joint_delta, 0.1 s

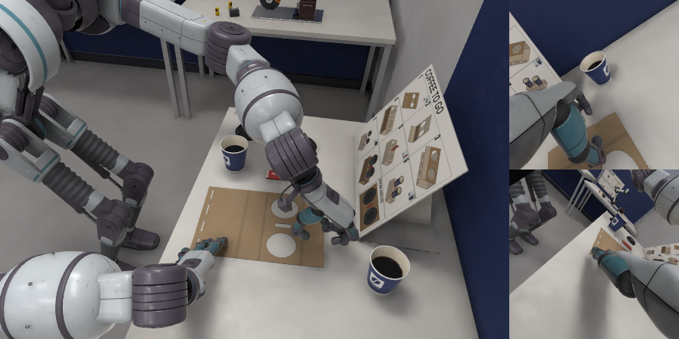R joints 43 60 -4 96 97 -88 -83, 613 -483 788, 15 0 -99, -1 100 -1, 35, tips 72 128 92, 38 178 119, 6 190 126. L joints 110 -12 -86 52 50 -78 71, 847 -317 829, -13 -1 -99, -99 -6 13, 31, tips 24 -22 138, 25 -90 136, 8 -55 93. Torso joints 370. Camera 792 -825 1521, -14 71 -69, 98 20 0

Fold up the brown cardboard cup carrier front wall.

R505504486507476503513485t500500500i500500500m499490510 L489498497497493506502494t500495495i500502500m500501499
